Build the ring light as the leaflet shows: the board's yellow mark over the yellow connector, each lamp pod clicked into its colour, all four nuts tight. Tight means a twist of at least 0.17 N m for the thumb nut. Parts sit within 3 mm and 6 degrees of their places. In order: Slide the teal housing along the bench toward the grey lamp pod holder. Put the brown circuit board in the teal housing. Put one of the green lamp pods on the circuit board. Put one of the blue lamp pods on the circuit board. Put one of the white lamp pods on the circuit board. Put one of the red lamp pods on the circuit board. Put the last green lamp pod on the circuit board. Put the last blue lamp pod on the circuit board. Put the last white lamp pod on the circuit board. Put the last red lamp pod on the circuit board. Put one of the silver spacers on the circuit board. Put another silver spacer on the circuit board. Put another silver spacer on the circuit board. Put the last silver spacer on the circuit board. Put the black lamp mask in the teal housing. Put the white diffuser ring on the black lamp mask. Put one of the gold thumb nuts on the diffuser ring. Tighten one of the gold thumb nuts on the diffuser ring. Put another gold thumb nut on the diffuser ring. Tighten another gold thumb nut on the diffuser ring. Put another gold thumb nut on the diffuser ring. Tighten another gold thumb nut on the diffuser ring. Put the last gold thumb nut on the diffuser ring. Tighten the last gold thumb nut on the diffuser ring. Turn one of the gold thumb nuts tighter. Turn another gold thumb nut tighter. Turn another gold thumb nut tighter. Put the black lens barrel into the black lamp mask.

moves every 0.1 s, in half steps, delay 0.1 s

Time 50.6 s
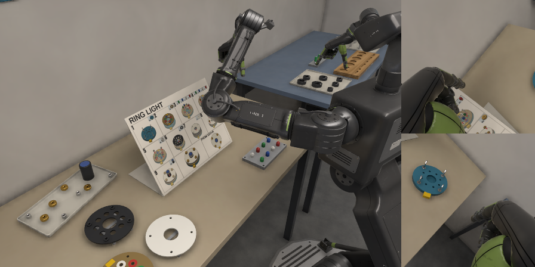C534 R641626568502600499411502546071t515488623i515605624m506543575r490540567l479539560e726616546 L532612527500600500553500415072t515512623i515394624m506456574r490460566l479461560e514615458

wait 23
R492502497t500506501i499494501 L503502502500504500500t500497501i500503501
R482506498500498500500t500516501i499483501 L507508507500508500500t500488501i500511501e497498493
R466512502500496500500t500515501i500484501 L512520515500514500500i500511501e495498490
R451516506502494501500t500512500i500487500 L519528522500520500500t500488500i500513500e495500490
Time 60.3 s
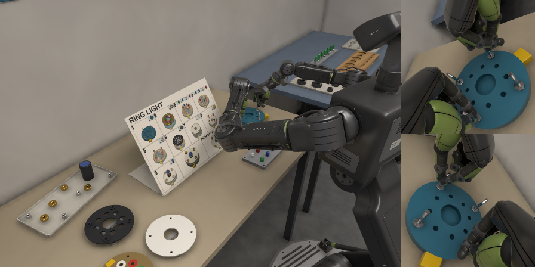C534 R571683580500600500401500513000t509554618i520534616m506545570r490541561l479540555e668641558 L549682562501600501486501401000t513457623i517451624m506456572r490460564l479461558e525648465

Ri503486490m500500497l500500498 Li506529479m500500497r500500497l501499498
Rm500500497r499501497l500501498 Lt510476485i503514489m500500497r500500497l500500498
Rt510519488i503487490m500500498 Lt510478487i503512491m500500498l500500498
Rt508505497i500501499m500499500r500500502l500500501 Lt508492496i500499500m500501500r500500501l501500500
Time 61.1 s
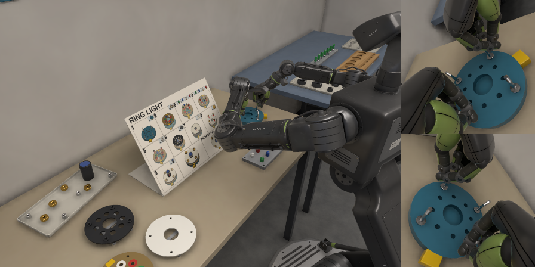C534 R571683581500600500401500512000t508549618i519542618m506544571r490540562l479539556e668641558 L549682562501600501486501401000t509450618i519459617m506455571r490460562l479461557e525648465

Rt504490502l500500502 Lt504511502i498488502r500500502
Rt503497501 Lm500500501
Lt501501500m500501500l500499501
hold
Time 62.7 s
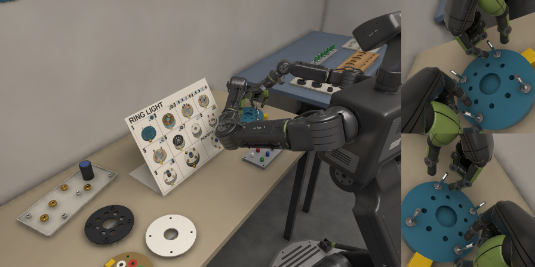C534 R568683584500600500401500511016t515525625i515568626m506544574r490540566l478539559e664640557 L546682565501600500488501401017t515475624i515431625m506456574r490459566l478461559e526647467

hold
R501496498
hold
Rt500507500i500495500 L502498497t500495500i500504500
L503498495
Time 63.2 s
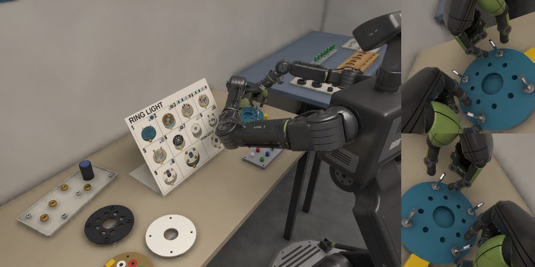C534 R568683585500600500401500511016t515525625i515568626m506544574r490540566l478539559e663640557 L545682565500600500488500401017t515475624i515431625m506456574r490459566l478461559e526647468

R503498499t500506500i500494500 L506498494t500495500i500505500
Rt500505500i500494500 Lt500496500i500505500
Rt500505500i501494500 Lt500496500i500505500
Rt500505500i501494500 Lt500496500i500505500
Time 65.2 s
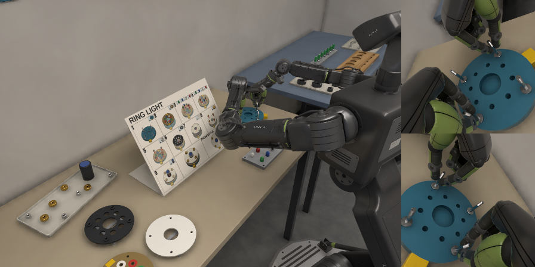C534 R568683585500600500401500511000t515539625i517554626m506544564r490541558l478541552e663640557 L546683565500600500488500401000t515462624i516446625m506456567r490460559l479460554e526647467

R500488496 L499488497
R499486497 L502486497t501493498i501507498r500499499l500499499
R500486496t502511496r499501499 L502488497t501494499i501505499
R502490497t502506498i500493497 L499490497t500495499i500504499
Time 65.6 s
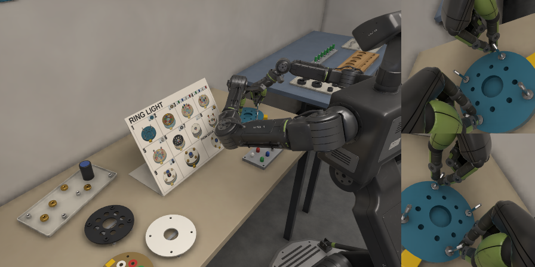C534 R568681585500600500401500511000t514544623i518550625m506545563r490542557l478542551e663640558 L546681564501600500488500401000t515460623i517449624m507456565r490459558l478459553e525647467

R501492498t502503499i499496498m500500501 L498490499t500495498i501505498m500499499r499499499
R501492498r500500501 L498490499t500493497i501507497m500499498l500500499
Rm500500502l501499501 Lt500492497i501508497r500499498
Rt502505498i501494498 Lt500490496i501508496
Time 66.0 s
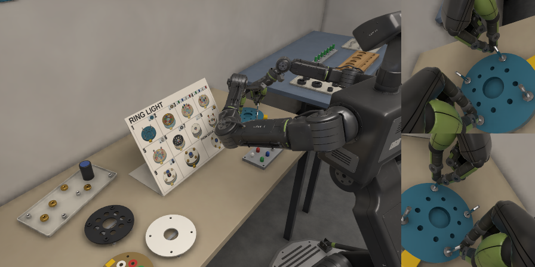C534 R568680585500600500401500511000t513543623i517550625m506545563r490543556l478542551e663639558 L546680564501600500488500401000t516459623i518451624m506455564r490457557l478459552e525646468

Rt502507498i501493498m501500500 Li502509496m500500499
Rt503508497i502491497m500500499r500501499 Lt501490496
Rt503509497i502490496l500501499 Lt501489496
Rt503511496i502489495m500500499 Li501509496
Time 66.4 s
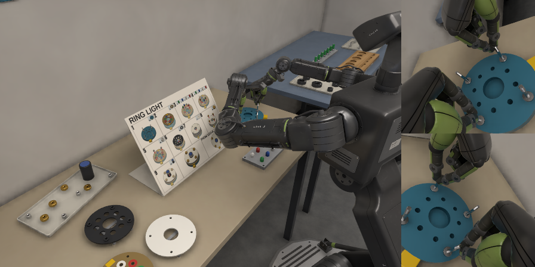C534 R568680585500600500401500511000t513544623i518549625m506545563r490543556l478542551e663639558 L546679564501600500488500401000t516458623i519451624m507455563r490457556l478459551e525646468

Rt503511496i501488495
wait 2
R502490497i502489495 L501492498t500491496i500509496
R502482497t503504498i501496498m500499503r500499502l501499502 L501484498t500496498i499503498m500501503r500501502l501500501
R503470499t503494500i499507500m500498507r500498506l501497504 L500474500t499505501i498493501m500502507r500502506l501502505
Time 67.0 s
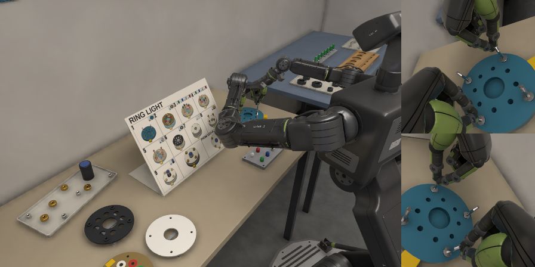C534 R568679584500600500401500511000t513544623i517549625m507545563r490543556l478542551e663639558 L546679564500600500488500401000t516458623i518451624m507455563r490457556l478459551e525646468

R504464500t502488501i498512501m500499507l500499505 L498466499t499510502i498487502m500501507r500502505l501502507
R508466503502506501500m500500506l500499504 L500462496500498500500i498488501m500500506r500501507
R512474503500512500500i499507501m499501504r500500502 L498460492500496500500t500506501m500499504r500501505l500500504
R518478509500520500500r500500502l500500502 L492460490501494498500i499497500m500500502r500501503l500500502
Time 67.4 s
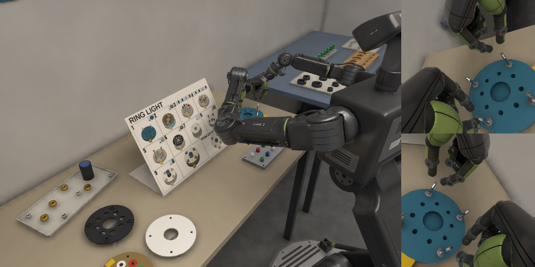C534 R569672585500600501401500514004t515533624i516560626m507543571r490541562l479540556e664636559 L545671564500600500489501401004t515467625i516439625m507456571r490459564l479461558e525643469

R521478511500526500500m500500502r500500502l500500502 L488462490501492498500m500500502r500500501
R523478512500528500500r500500502 L489470491500492500500
R521480511500528500500 L494480494m500500502
R520482510500524500500r500499501l500500501
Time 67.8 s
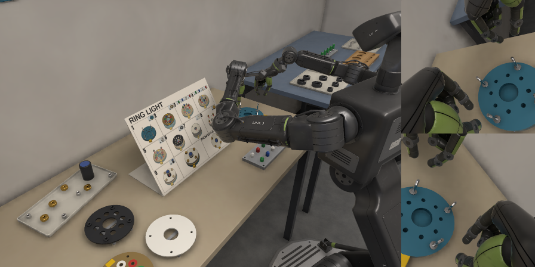C534 R573668588500600500406499533006t515532624i515562626m507544574r490541565l478540559e668634560 L543665563501600501495501400006t515468625i515437625m507456573r490460566l479461560e523640468

R515482507502518501500r500499501l500499501
R511486505502514501500e508488503
R509492501500508500500
hold
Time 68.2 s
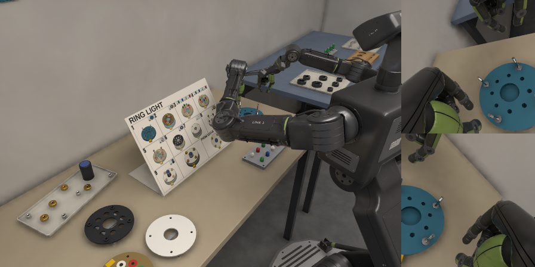C534 R576665590499600501411499545006t515532624i515562626m507543574r490540566l478539560e671632560 L543664563501600501495501400006t515468625i515437625m507456575r490460566l479461560e523639468

R501498498
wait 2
Lt505507500i501497500m499503499r500502500l501501500
Lt505512501m499499503r499500503l500500503
Lt504515502i501493502m499499504
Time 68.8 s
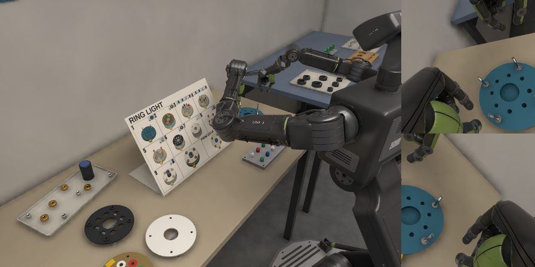C534 R577665590499600501411499545006t515532624i515562626m507543574r490540566l478539560e672632560 L543664563501600501495501400008t516469625i516437625m506457575r490460566l479461560e523639468

Lt503517501i501493501m499499504r499500503l499500503
Lt503517500i502493501m500499504r499500503l499500503
Lt503517499i502493501m500499504r499499503l499500503
Lt503516498i502493501m500499504r499499504l499500503
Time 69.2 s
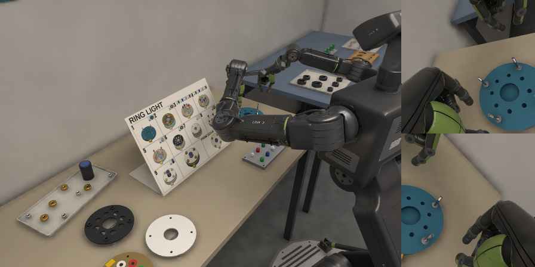C534 R577665590499600501411499545006t515532624i515562626m507543574r490540566l478539560e672632560 L543664563501600501495501400032t522489626i517429627m505456579r489461570l478461563e523639468

Lt503513498i502493501m500498504r499499504l499499503
Lt503511498i501493500m500498504r500499504l500499503
Lt504509498i501493500m500498504r500499504l500499503
Lt504509498i500493500m500498504r500499504l500499503
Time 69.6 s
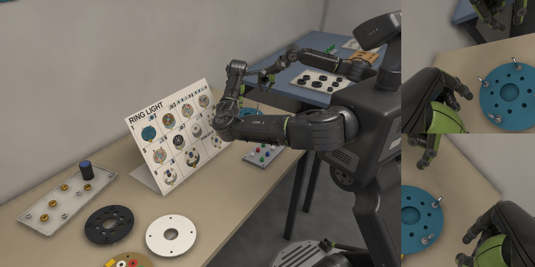C534 R577665590499600501411499545006t515532624i515562626m507543574r490540566l478539560e672632560 L543664563501600501495501400056t526507624i520420628m505454584r488459574l477460567e523639468

Lt505510496i501493499m500498504r500499504l500499503
Rt505491500i501503500m499497499r500498500l501499501 Lt505509496i500493499m500498504r500498504l500499503
Rt505487501m499501503r500500503l501501503 Lt506506497i501493499m500498504r500498504l500499503
Rt503483502i501507501m499501504r499500503l500500503 Lt505503498m500497504r500498504l500499503
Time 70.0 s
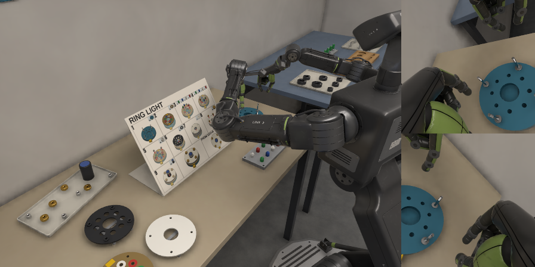C534 R577665590499600501411499545007t516530624i516562626m506543574r490540566l479538560e672632560 L543664563501600501495501400073t531519620i521411627m505452590r488458580l477459571e523639468

Rt503484501i501507501m500501504r499500503l499500503 Lt505501499i500497500m500497504r500498504l500498503
Rt503483500i502507501m500501504r499500503l499500503 Lt506501499i500497500m499497503r500498504l500498503
Rt503484499i502507501m500501504r499501504l499500503 Li500497500m500497503r500498504l500498503
Rt503488499i502507501m499501504l499500503 Lt506500498i500496499m500497503r500498504l500498503
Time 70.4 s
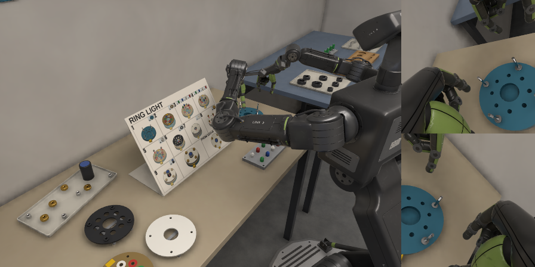C534 R577665590499600501411499545032t521510626i517570627m506544578r489539570l478538564e672632560 L543664563501600501495501400081t538522618i521405627m505448595r488455585l477457575e523639468

Rt504491499i502507501m499502504r499501504l499501503 Lt506500499i500496499m500497503r500497503l500498503
Rt504492499i502507500m500502504r500501504l500501503 Lt502500500i500496499m500497503r500497503l500498503
Rt504492499i501507500m500502504l500501503 Lt502500500i500499500m500496503r500497503l500498503
Rt504492498i500507500m500502504r500501504l500501503 Lt505500499i500499500m500496503r500497503l500498503
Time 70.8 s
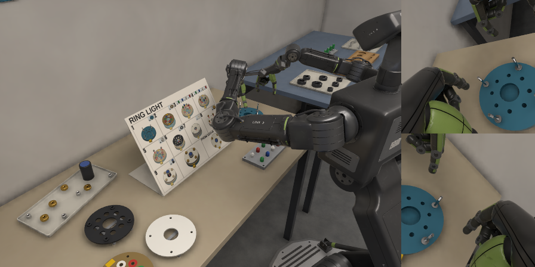C534 R577665590499600501411499545052t525495624i520579628m505546584r488541575l477539568e672632560 L543664563501600501495501400085t545522617i521400626m505444599r488452589l477455579e523639468

Rt504491497i500507500m500502504r500501504l500501503 Lt507500498i500499500m500496503r500497503l500498503
Rt505489496i500507500m500502504r500502504l500501503 Lt507500498i500497499m500496503r500497503l500497503
R501496498500502500500t504492497i500507499m500502504r500502504l500501503 Lt507499498i500496499m500496503r500497503l500497503
R503496499498504499500t505494497i500507499m500503504r500502504l500501503 L499496497498496499500t507499498i500496499m500496503r500497503l500497503
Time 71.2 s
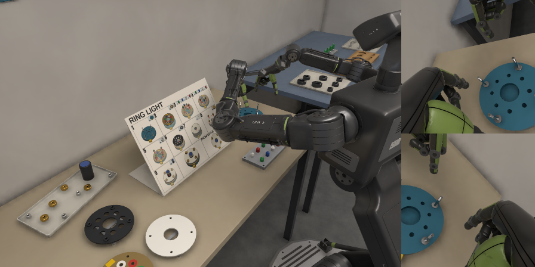C534 R577665590499600501411499546072t531482621i520590628m505548590r488542580l477540572e672632560 L543664563501600501495501400089t552522614i521399626m505438603r488448593l477452583e523639468

R504496500498506496500t506497498i500507499m500503504r500502504l500502503 L498496496498492499500t506499498i500496499m500496503r500497503l500497502
R508496503496512495500t507498498m500503504r500502504l500502503 L498498496497488498500t505500498i500498499m500496503r500496503l500497502
R508496505493518496500t507499498i500505499m500503503r500502504l500502503 L497498493493482496500t505500498m500496503r500496503l500497502
R513494509492524495500t507500498i500506498m500503503r500502504l500502503 L496496495492474495500t504500498m500495502r500496503l500497502
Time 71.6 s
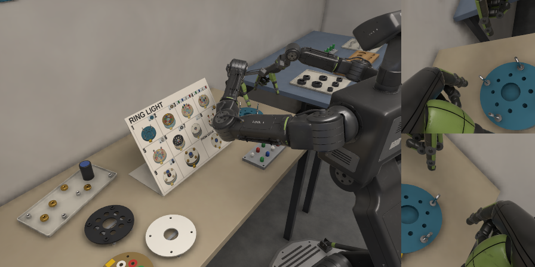C534 R578665591501600499414502551081t538478618i521597627m505551594r488545585l477542575e671631561 L542664562502600499500499400092t559521612i521395625m505434606r488445597l477448586e523639468

R518494509490528493500t505500499i500506498m500503503r500503503l500502503 L496494495489470495500t506499497m500495502r500496503l500497502
R518494512488530492500t502500500i501503499m500503503r500503503l500502503 L494494494487470494500t505499498i500497499m500495502r500496503l500497502
R518492512489530491500t502500500i501499501m500503503r500503503l500502503 L493496496490470493500t502500499m500495502r500496503l500496502
R518492512489530491500t505500499i500498501m500504503r500503503l500502503 L493496496490470493500t502500499m500495502r500496502l500496502
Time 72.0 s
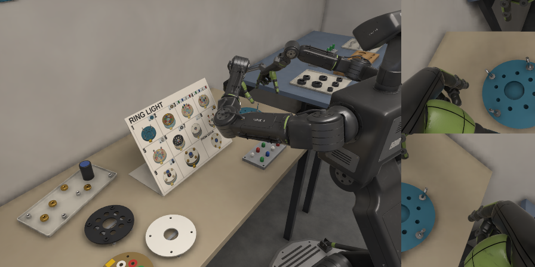C534 R581664593505599490426510566086t545478617i521603625m505555598r488548589l477545579e669629561 L541663561507599492521490403092t566520609i521398626m505428609r488439601l477445589e524637471

R518494509487528491500t507500498i499500500m500504503r500503503l500503503 L493496493489468495500t504499498i500496499m500495502r500496502l500497502
R520494510488528492500t507500498i500503499m500504503r500503503l500503503 L493496493487468494500m500495502r500496502
R518492512489530491500t507501498i500504499m500504503r500503503l500503503 L494496494487470494500t504499498m500495502r500495502l500499501
R517494511489530491500t507501498m500504503r500503503l500503503 L494494494490470493500t503499499m500495501r500495502l500499501
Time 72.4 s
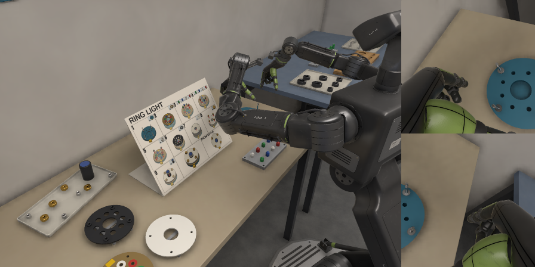C534 R585663596508598479443522580088t551478615i521602626m505560602r488551593l477548583e667627561 L540663561515598486543481412096t570519607i521395624m505422612r488434604l476441591e526635474

R515496507489530491500t506501498m500504503r500503503l500503502 L493494493490470493500t503499499m500496501r500495502l500499501e509484515
R511496505489530491500t505500498m500504503r500504503l500503502 L493496496489470495500t504499498m500498501r500496502l500499501
R510496507488530492500t505500498m500504503r500504503l500503502 L495498497489470495500t505500496i500501500m500499501l500499501
R508496505488528492500t504500498i500499500m500505502r500504503l500503502 L495498497490468493500t505500496m500499501r500498502l500499501
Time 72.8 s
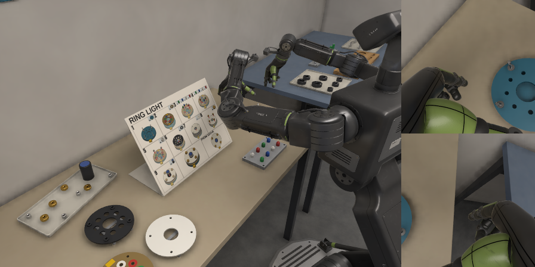C534 R589663598508595469465532588092t559479612i521606624m505565606r488555597l477552586e663624560 L538663560523596482561471426096t574518606i521394624m505416614r488428606l476440592e529632477

R509496504488530492500t506501497m500505502r500504503l500503502 L497498498490468493500i500501501m500499501l500499501
R506498502490530493500t505501498i500499501m500505502r500504503l500503502 L498500496487470494500t502499500i500503501m500499501r500499501l500499501
R506498502491530496500t502500499i500497501m499505502r500504503l500504502 L499500497487470494500t502498500i500502501m500499501r500498501e516478520
R504500500491530499500t502500499i500498500m499505502r500504502l500504502e486492496 L498500499493470493500t503498499i500498499m500499501l500499501
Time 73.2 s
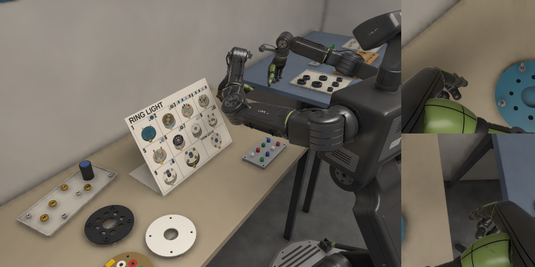C534 R590662599505591458488542590094t566480609i521605624m505571609r488561601l477555589e658623559 L537663560533593481575462446096t579518602i521396625m505415615r488426608l476438594e532630481

R504500498492532502500t504500498i500502499m500505502r500504502l500503502 L498500499495470492500t505499496i500496499m500499501r500499501e508484510
R500498496492532505500i500503499m500505502r500505502 L500500500498468489500t505500496i500496499m500499501r500499501l500500501
R499504494492532505500t504501498m500505502r500505502l500501501 L498502499499468490500t504500497m500499501r500499501l500500501e504490505
R496502495493532503500t505501497i500503499m500505501r500505502l500501501 L500502500501468491500t502500498m500499501r500499501l500499501
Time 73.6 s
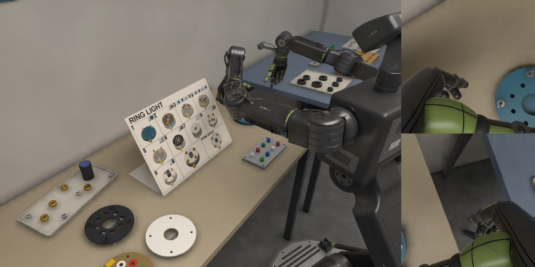C534 R590663599493588453509548587094t570480607i521600626m505577611r488566604l477559592e656622559 L537663560543589486583455467096t584516599i521396625m505414616r488424609l476438595e533627483

R495502492492532502500t505501497m500504501r500505502l500501501 L500502500502468489500t504499496m500499501r500499501
R495504490491530503500m500503501l500501501 L503506499500468488500t504499497m500498501r500499501l501499501
R493504488491530503500t503501499r500503502l500501501 L503504502500468488500t501500499r500499501
R491504487492532502500t503502499i500503499m500501501l500501501 L505506503499470490500t501499499m499498501r500499501l500499501
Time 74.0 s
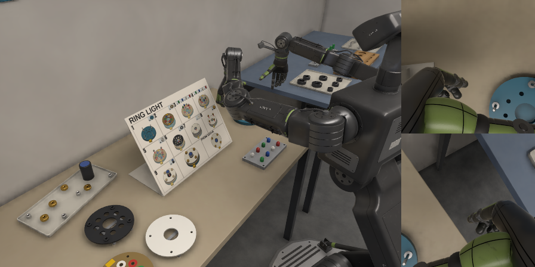C534 R589664598479584451528554579095t575481604i521601626m504583613r488572606l476560593e655623559 L537664562552585498584448487096t588515595i521396625m505412618r488423611l476437596e534627483

R490504489493532503500t504502498m500501501l500501501 L505506503501470491500t503499498r500499501l500499501
R491504487492532505500t505501497m500501501r500501501l500501501 L507508504502468489500t501499499m500499501r500499501l500499501
R490504486491532503500i500504499m500501501r500501501l500501501 L507506504502468489500t502499499m500499501r500499501l500499501
R490504486492532502500t503500497m500501501r500501501l500501501 L507506504499468490500t504498496m500499501r500499501l500499501e505502503
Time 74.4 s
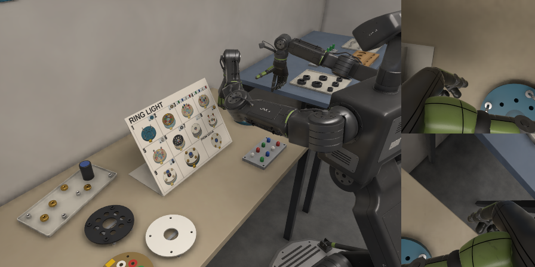C534 R586665596464580452545559567095t580483602i521601626m504584614r488574608l476562594e655625558 L538666564558581512581441507096t591515593i521396625m504410619r488422612l477436597e535629484

R486502484493530503500t505501497i501504499m500501501r500501501 L507508504499468490500m500499501r500499501l500499501
R469506475492528505500m500501501r500501501l500501501 L505506503502470489500t503500497m500498501r500499501l500499501e500502500
R447510464493526507500t501500499m500501501r500501501 L508504503502470489500t501500499r500499501l500499501
R445512460493522507500t504501497m500501501r500501501l500501501 L505506503501472491500t501499499m500498501r500499501l500499501e500498500
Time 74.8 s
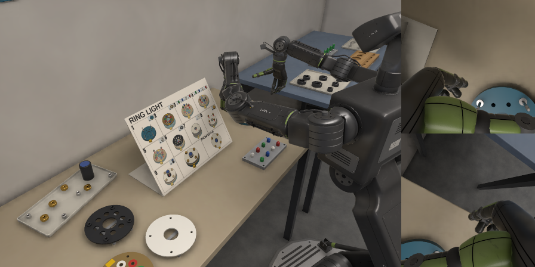C534 R581666592452577457557564551096t585484598i521605624m504586616r488575609l476563595e652628557 L540668566559576526572435526096t595513590i521396625m504408620r488420613l477434599e535630484

R453508462496518507500i500501500m500501501r500501501 L505506503500478493500t503499497r500499501l500499501
R468502472498512503500m500501501r500501501l500501501 L502500501500486496500t501500499m500498501r500499501l500499501
R483500482499508502500t504501496m500501501r500501501 L506500499500492496500t502499499r500498501l500499501
R494498491t505502496m500501501r500501501 L504498498501496498500t503498497m500498501l500499501
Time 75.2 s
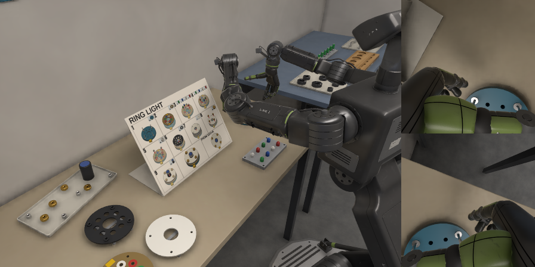C534 R570669585443573462561568540096t589485595i521605624m504587617r488576611l476564596e647631555 L540669567558573536562431537096t597512588i521396625m504406621r488419615l477433600e534631483

Rm500501501r500501501l501501501 Lt504499496r500498501l500499501
Rt502501498m500502501r500501501 Lt503499496m500498501l500498501
Rt504502496r500502501 Lt502500497r500499501
Rm500502501l500501501 Lt502499497m500498501r500499501l500498501
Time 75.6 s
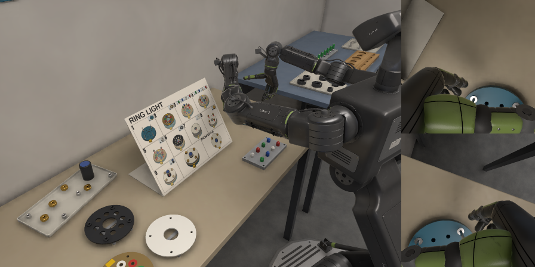C534 R569669584442573463561569539096t594486591i521606624m504589618r488578612l477565597e647631554 L540669567558572538561431538096t600511584i521396625m504404622r488417616l477431601e534631483

Rt502501499r500501501 Lt501500499r500499501
Rt502502499m500501501r500501501l500501501 Lt501499499m500498501r500498501l500499501
Rt503502497m500501501r500501501l500501501 Lt502498499m500498501r500498501l500499501
Rt504501495m500501501r500501501l500501501 Lt502499497r500498501l500499501
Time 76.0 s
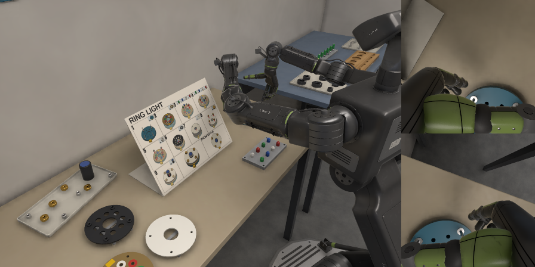C534 R569669585442573463561569539095t597488588i521606624m504591619r488579613l477566599e647631555 L540669567558572538561431538096t602510582i521396625m504402623r488415617l477429602e534631483

Rm500502501r500501501l500501501 Lt502499497m500498501r500498501l500498501
Rt502500498r500501501l500501501 Lt502499497m500498501r500498501
Rt502502498m500502501r500502501l500501501 Lt501500499m500498500r500498501l500498501
R501500498t510506487m500505502r500504503l500504502 L501500498t507496490m500495501r500495502l500495502
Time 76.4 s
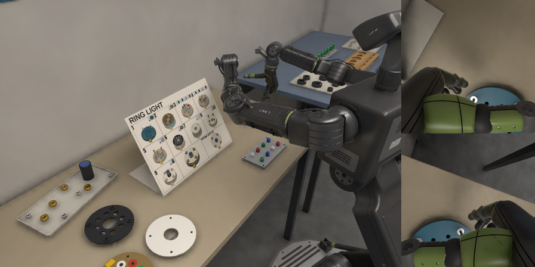C534 R569669585442573463561569539095t601489583i521606624m504593621r488581614l477567600e647631555 L540669567558572538561431538096t605508579i521396625m504399625r488412618l476427604e534631483

R501504498m500505502r500504503l500504502 L503504499t508495488r500495502
R500508496t508504488m500505502r500505502l500504502 L504508498t508494486r500495501l500495501
R500508496t508506486m500505502r500505502l500503502 L504510498t507493486r500494501l500495501
R499508497499500502500t508507485m500505502r500505502l500503502 L504508498t506493486r500494501l499495501
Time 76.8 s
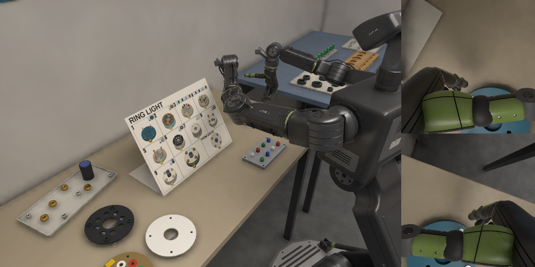C534 R569670584442573463561569539092t611495570i521606624m504598623r488586618l477572602e647631554 L541670567558572538561431538094t613503566i521396625m504394625r488406621l477422606e534632483

R499508497t507508484m500505501r500505502l499504502 L504508498t505495489r500495501l500495501
R501510498t506508483m500504501r500505502l501505501 L503508499t504495490r500495500l502494500
R501510498t505508484r500505501l502505501 L503510499t503495489r500494500l502494500
R500508496t503506487r500505501l503505501 L504508498t503493486r500494500l502494499
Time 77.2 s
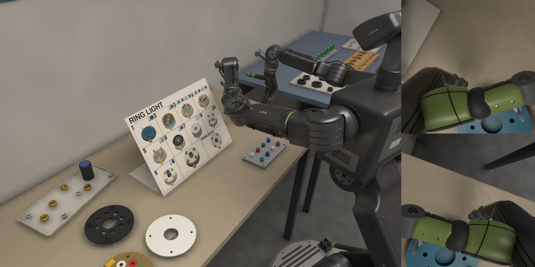C534 R569672584442572462561570538085t620505550i521606624m504605625r488593620l473577605e647633554 L541673568558572538561431538086t620496551i521396625m504394625r488399622l473414607e535633483

R500508496502500501500r500506501l503505501 L504508498l502494499
R500508496r500505501l503505500 L502508497l501494498
R500508496r500505500l503505500 L502508497l501494498
R499508497r499506500l502506500 L503508499l501494498
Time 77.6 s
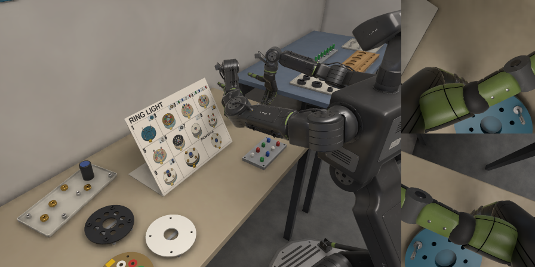C534 R568675584441572463561569539080t623511538i521606624m504606625r488600622l472584607e647634554 L541675568558572538561431538080t623489537i521396625m504394625r488393622l472406606e535635483

R499508497l502505500 L503508499
R500508496l502506499 L503506499l501496498
R500508496r500501500l502506499 L504506498l501495498
R499506497l501506498 L506506499
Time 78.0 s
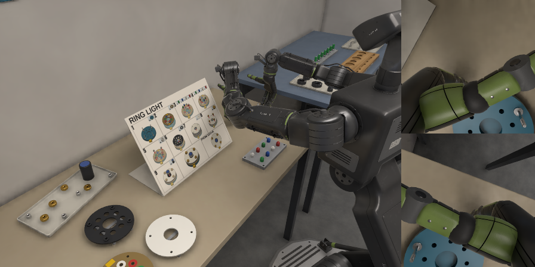C534 R568677584441572463561570539080t623511537i521606624m504606625r487606622l472591607e647635554 L542677568558572538561431538079t623489537i521396625m504394625r488393622l471400604e535635483

R498504496l501506498 L504504500l501498499
R498504496l501507497 L504504500
R500506496l501506498 L504506498
R500506496l501504498 L504504498
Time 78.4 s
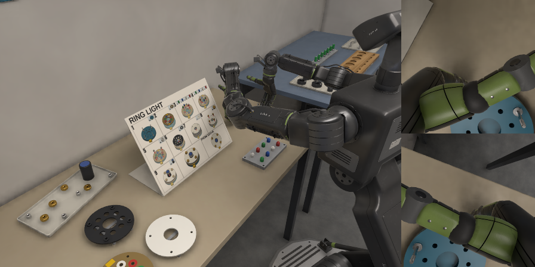C534 R567679584441572463560570539080t623511537i521606624m504606625r487607622l471600604e646636553 L542679568558572538561431538079t623489537i521396625m504394625r488393622l471396602e536636483

R499506497
Rl501502499e496494500
R500500496
hold
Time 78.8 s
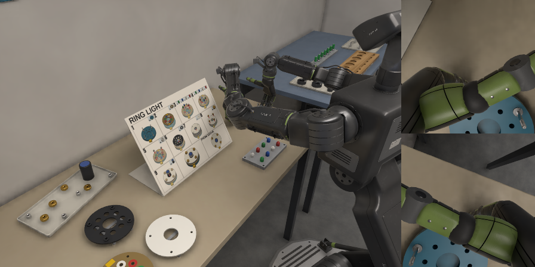C534 R567681583441572463561569539080t623511537i521606624m504606625r487607622l471604602e646636553 L543680568558572538561431538079t623489537i521396625m504394625r488393622l471396602e536637483

hold
hold
R499496497 L501500498
R498498496 L503502499
R496498495 L506502499
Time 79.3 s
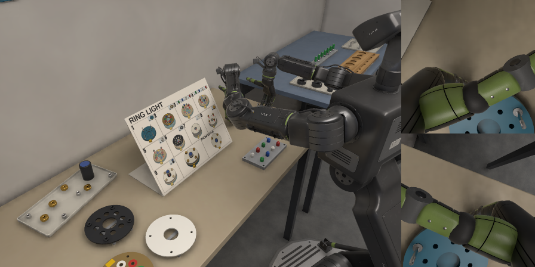C534 R567680583441572463561570539080t623511537i521606624m504606625r487607622l471604602e646636553 L543680569558572538561431538079t623489537i521396625m504394625r488393622l471396602e536637483

R495498492 L507500500
R495496492 L507500500
R497496493 L506498502
R498496496 L506498502
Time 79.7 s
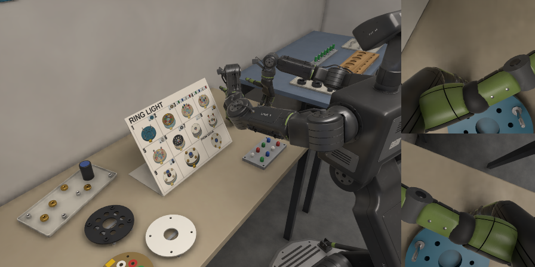C534 R565680582441572463561569539080t623511537i521606624m504606625r487607622l471603603e645636553 L544681569558572538561431538079t623489537i521396625m504394625r488393622l471396602e537637484

L506498502
L504498500
hold
hold
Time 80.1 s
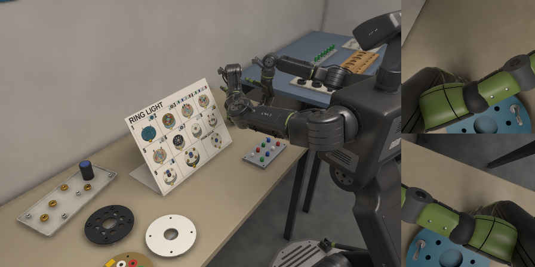C534 R565680582441572463561569539080t623511537i521606624m504606625r487607622l471603603e645636552 L545681570558572538561431538079t623489537i521396625m504394625r488393622l471396602e538637484

hold
R499498494 L506498499
R494498491 L509498504
R490498489 L513498506
R489498491 L513496506500500500500i500498499
